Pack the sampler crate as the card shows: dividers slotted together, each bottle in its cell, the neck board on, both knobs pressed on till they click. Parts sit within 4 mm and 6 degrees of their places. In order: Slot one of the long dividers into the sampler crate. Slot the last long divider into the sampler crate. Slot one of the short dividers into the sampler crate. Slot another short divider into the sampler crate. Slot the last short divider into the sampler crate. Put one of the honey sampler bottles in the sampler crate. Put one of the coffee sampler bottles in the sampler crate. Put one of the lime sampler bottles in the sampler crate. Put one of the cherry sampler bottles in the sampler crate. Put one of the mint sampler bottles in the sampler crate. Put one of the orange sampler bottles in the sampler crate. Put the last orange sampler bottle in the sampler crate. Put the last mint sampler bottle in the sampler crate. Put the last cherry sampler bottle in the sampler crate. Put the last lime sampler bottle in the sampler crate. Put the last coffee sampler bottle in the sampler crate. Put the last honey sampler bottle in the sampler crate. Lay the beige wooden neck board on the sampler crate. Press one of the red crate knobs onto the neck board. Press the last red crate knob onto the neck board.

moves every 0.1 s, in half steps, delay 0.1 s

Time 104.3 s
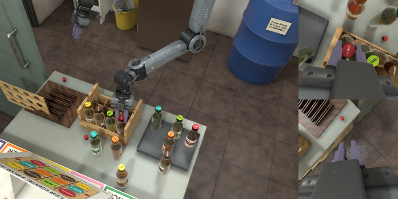C552 R418750545465591479447500585015e466697640 L485773431496594467401501513029e563702495

L500500500
L500502500502500501514
L500502500500500500510
hold
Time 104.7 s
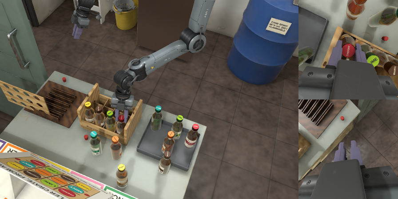C552 R418750545465591479447500585015e466697640 L485773431496594467401501513029e563702495

hold
L500496500
L500474500
L504452501
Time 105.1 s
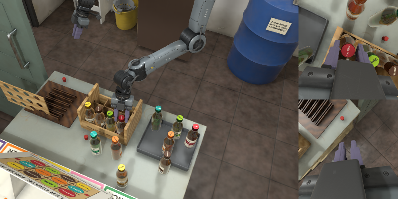C552 R418750545465591479447500585015e466697640 L485773431496594467401501513039e563702495

L516438504
L533436512501500498507
L561452522
L588476529
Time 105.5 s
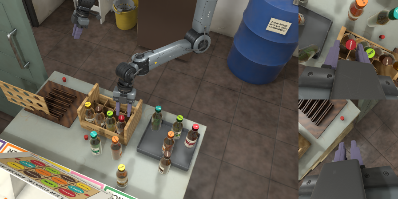C552 R418750545465591478447500585015e466697640 L489760432496594467401501513039e569703495

L603496535
L602506537
L600508535
L596508535
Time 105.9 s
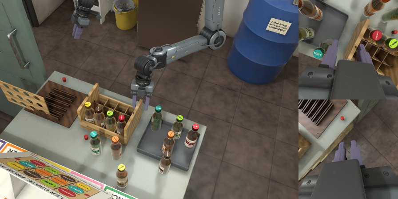C552 R418750545465591479447500585015e466697640 L512758440496594467401501513046e593702508

L582508530
L562506523
L533504512
L510502503
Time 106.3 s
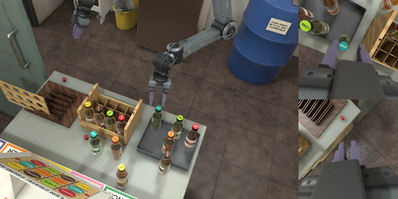C552 R418750545465591479447500585015e466697640 L528759446497594467401501513046e602700518

hold
hold
L499524502
L499546502e494504501
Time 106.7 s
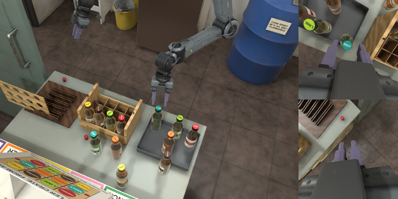C552 R418750545465591479447500585015e466697640 L529759446497594467401501513046e603699519

L499548502e492504501
L500542500e492504501
L499540502e490502503
L499536502e490502503
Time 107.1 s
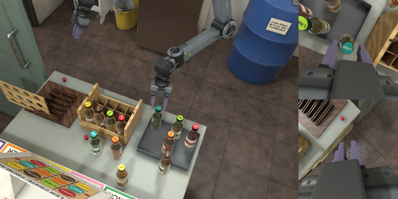C552 R418750545465591479447500585015e466697640 L529771447497594467401501513046e601700519

L500520500e496502502
L500506500
hold
L500500500500498500472
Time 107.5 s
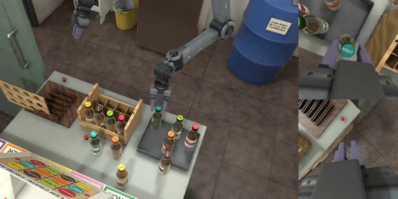C552 R418750545465591479447500585015e466697640 L529774447497594467401501513046e600701519

hold
hold
hold
hold
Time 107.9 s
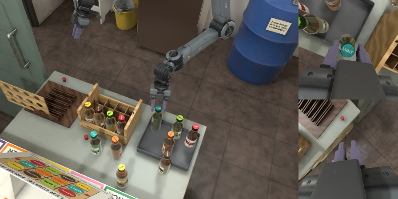C552 R418750545465591479447500585015e466697640 L529774447497594467401501512035e600701519

hold
L500496500
L501474498500502500500
L501448498499504502500
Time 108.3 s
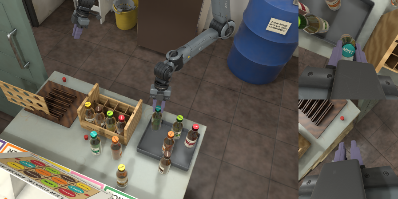C552 R418750546465591479447500585015e466697640 L529772447497595467401501513029e600701519

L500424497499510502500
L497410500500518500500
L487400501500526500500
L479400502499528502500
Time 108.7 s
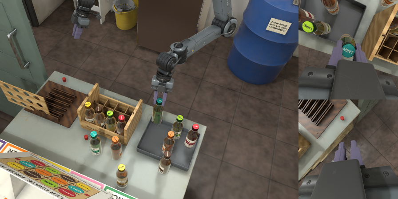C552 R418750545465591479447500585015e466697640 L529756447493595468403501523029e602700522

L465404504499530502500
L454408506500534500500
L439418510499534502500
L425432515499534502500
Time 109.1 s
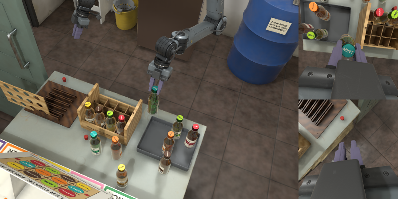C552 R418750545465591479447500585015e466697640 L520736448486595471411501546029e592703528

L411448517499534502500
L401462517499532502500
L399476521500530500500
L399484521500528500500
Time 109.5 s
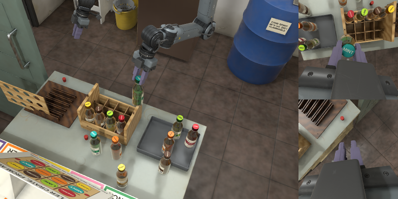C552 R418750545465591479448500585015e466697640 L500726452479594475425501566029e579705523

L398490518499526502500
L398494518499526502500
L398496518500526500500
L399498521500524500500
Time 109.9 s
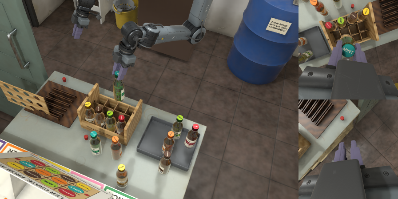C552 R418750545465591479448500585015e466697640 L478725457474594480440501580029e565706514

L400496519500524500500
L403496519500524503500
L415494515500520503500
L436496513500516500500
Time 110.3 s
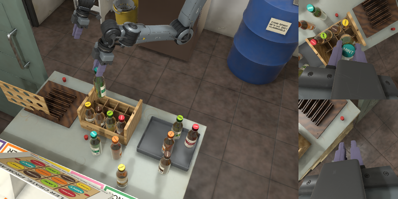C552 R418750545465591479448500585015e466697640 L456724461470594485456500590029e550703509

L465496507
hold
hold
hold
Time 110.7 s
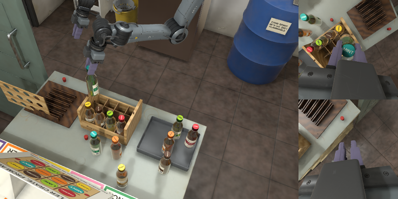C552 R418750545465591479447500585015e466697640 L450724462470594486461501592029e543701507

hold
hold
L500530500500502500500
L500564500501502498500
L502588501
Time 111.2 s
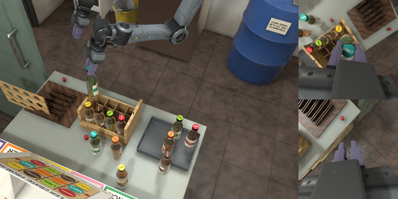C552 R418750545465591479448500585015e466697640 L449727462470594487461501592029e544701507

L499594502
L499586502
L499572502
L497558500
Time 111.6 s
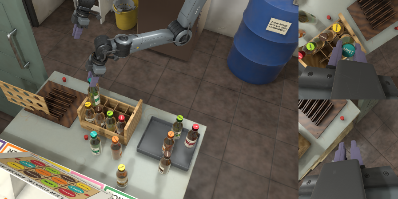C552 R418750545465591479447500585015e466697640 L449749462470595487461500592029e549702505

L498550499
L498550499
L499554502
L502556501
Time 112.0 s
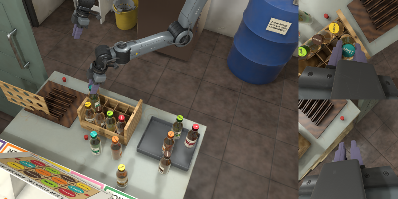C552 R418750545465591479447500585015e466697640 L449760462470595487461501592029e549702504

L500556500
L500546500
L500530500
L500514500
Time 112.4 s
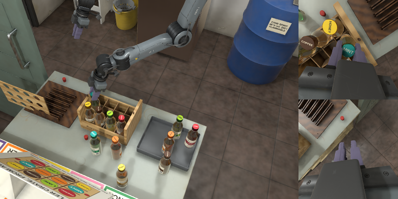C552 R418750545465591479447500585015e466697640 L449772462470595487461501592029e547701502

hold
hold
L502506501500500500515
L502506501500500500510
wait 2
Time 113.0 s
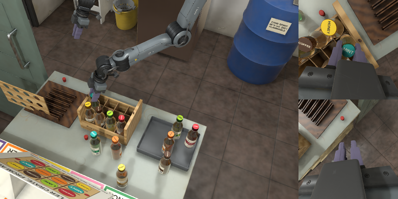C552 R418750545465591479447500585015e466697640 L448773462471595487461501592029e547701502

hold
hold
L501494498
L500474500
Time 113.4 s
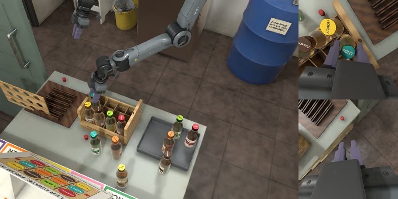C552 R418750545465591479447500585015e466697640 L449774462471595487461501592039e547701502

L503452500500498500500
L514444491500488500500
L530448482500478500507
L554464470500470500500
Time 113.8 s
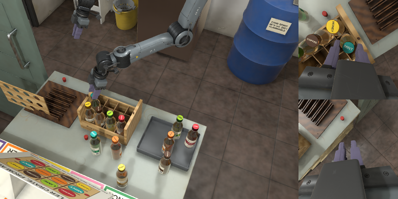C552 R418750545465591479447500585015e466697640 L450765461471595486458501591039e549702503

L573482457500466500500
L588496450500464500500
L592502448498464499500
L593502449498464499500
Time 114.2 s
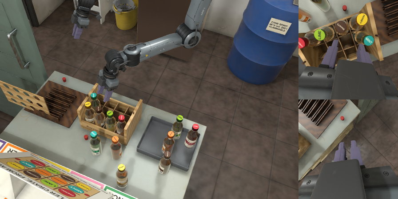C552 R418750545465591478447500585015e466697639 L465760453475595479437500577046e560704505

L593498449500464500500
L595498447500464500500
L596500446500464500500
L596502446500462500500
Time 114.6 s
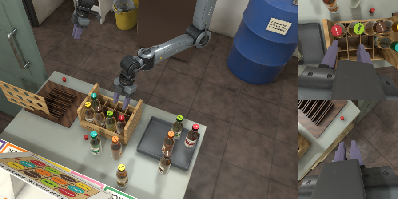C552 R418750545465591478447500585015e466697640 L489760440483594472416500554046e574705508

L596502449498464499500
L595500447498464499500
L596500446500464500500
L596502449500464500500e524496500
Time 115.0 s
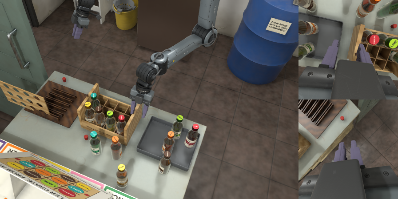C552 R418750545465591478447500585015e466697640 L510760428491594468404500528046e580705510

L596502449498464499500e522496496
L599500448498464499500e514498498
L593500453500464500500
L581500460500470500500
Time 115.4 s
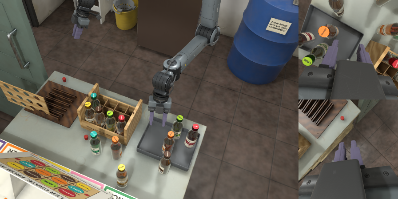C552 R418750545465591478447500585015e466697640 L529760418499594467400500504046e582705510

L562498466500478500500
L533500482500488500500
hold
L500500500
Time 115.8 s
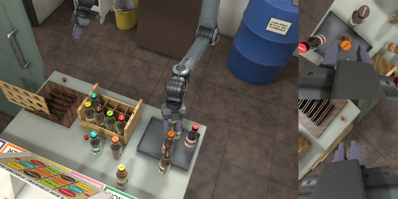C552 R418750545465591478447500585015e466697640 L543760411504594467401500487046e582705509

hold
L500504500
L502522501500498497500
L503540502
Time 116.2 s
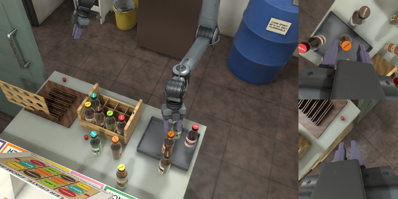C552 R418750545465591479447500585015e466697640 L543760411504594467401500487046e582705509

L502544501
L499542502
L499538502
L502534501
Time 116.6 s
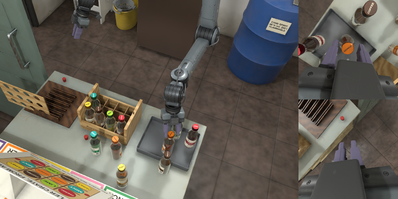C552 R418750545465591479447500585015e466697640 L543771411506594467401501486046e581705509

L500520500
hold
L500500500
L502500501500500500472
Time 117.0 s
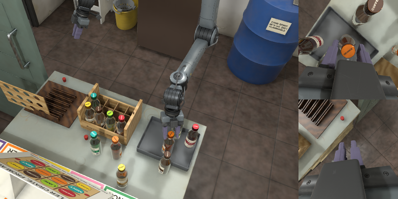C552 R418750545465591479447500585015e466697640 L543774411506594467401501486046e581705508

hold
hold
hold
hold
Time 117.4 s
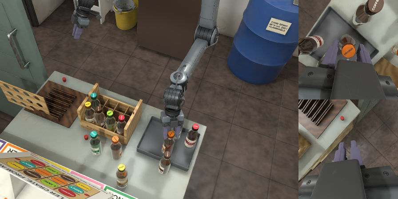C552 R418750545465591479447500585015e466697640 L543774411506594467401501486036e581705509

hold
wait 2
L500496500
L500472500500502500500
L498444499500504500500
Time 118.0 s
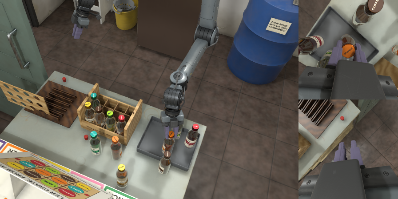C552 R418750545465591479447500585015e466697640 L543774412506594468401501486029e581705509

L494418498499512502500
L488404503499522502500
L477398511500526500500
L464400516498530499500
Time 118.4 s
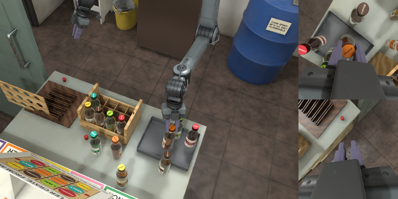C552 R418750545465591479447500585015e466697640 L541755413501595467400501498029e582705512

L449406523497532500500
L435416532499532502500
L422430540500532500500
L414444544500532500500
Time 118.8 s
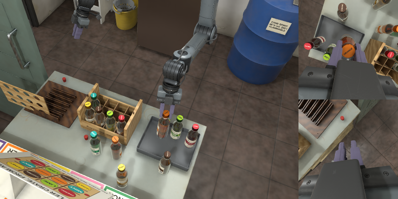C552 R418750545465591479447500585015e466697640 L531738418495594467402501519029e579705513

L409456548499532502500
L405468553499530502500
L405478553500526500500
L404484551500526500500
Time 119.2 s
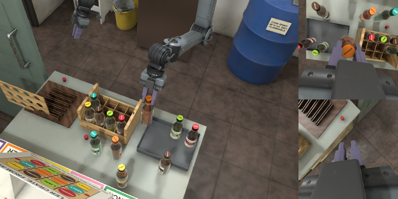C552 R418750545465591479448500585015e466697640 L512728428487594470409501541029e575705511

L403486553500526500500
L403484553500526500500
L403484553500530500500
L404486554499532502500
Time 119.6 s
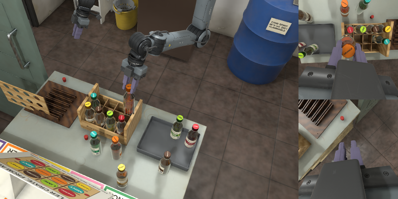C552 R418750545465591479448500585015e466697640 L488725441482595473420502560029e566705506

L408488552500532503500
L413494548502530501500
L425502542500520500500
L444508533500510500500
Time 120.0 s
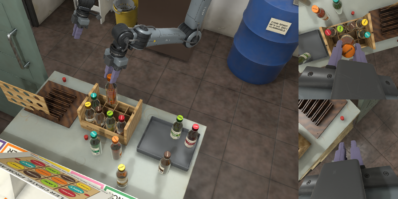C552 R418750545465591479448500585015e466697640 L468724453475595479436501577029e556703505

L470506518500504500500
hold
L500498500
hold
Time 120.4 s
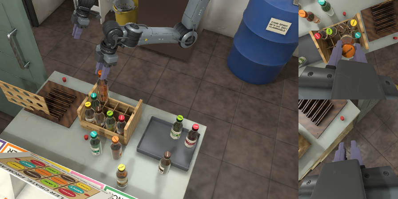C552 R418750545465591479447500585015e466697640 L463725456475595479438501579029e554703504

L500502500
L500528500
L502558501
L503582502500502500500
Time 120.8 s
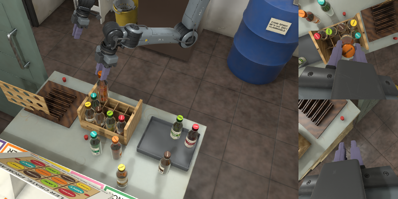C552 R418750545465591479447500585015e466697640 L462728456475594479438501579029e555703504

L502592501
L500584500
L501570498
L501554498
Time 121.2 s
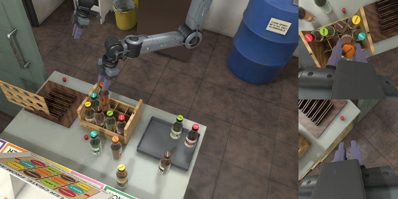C552 R418750545465591479448500585015e466697640 L463747456474594479439501579029e560704504

L502548501
L500550500
L500554500
L500556500e501498488
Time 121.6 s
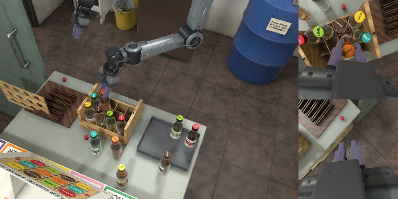C552 R418750545465591479447500585015e466697640 L463759457474594479439501579029e561704503

L502554501
L503542500
L500530500
L498514499
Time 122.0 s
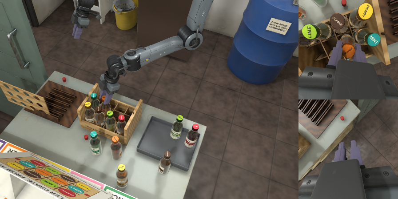C552 R418750545465591479447500585015e466697640 L463771457474594479439501579029e560703501

hold
hold
L500502500500500500515
L500502500500500500510
hold
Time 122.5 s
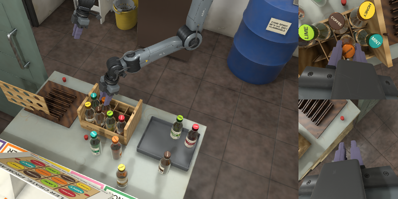C552 R418750545465591479447500585015e466697640 L463773456475594479439501579029e559703501

hold
hold
hold
L500496500
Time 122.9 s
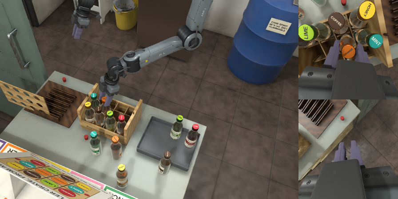C552 R418750545465591479447500585015e466697640 L463773456475594479439501579039e560703501

L500476500
L501454498500498500500
L504438488500490500500
L507436473500484500507
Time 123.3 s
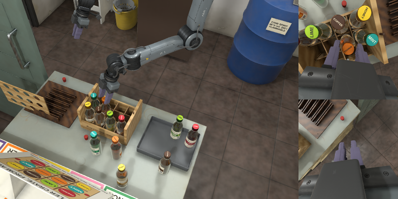C552 R418750545465591479447500585015e466697640 L463766456475594479438501578039e560704501

L517456443500478500500
L526480415500472500500
L531494402500472500500
L530502401500476500500
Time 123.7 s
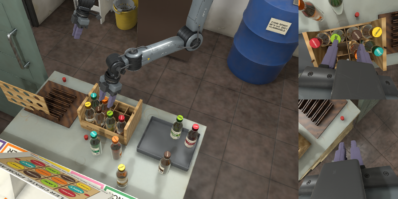C552 R418750545465591478447500585015e466697640 L467758442479594475425501566046e560703499

L531506402500476500500
L531506402500476500500
L531506402500476500500
L529504405497476500500
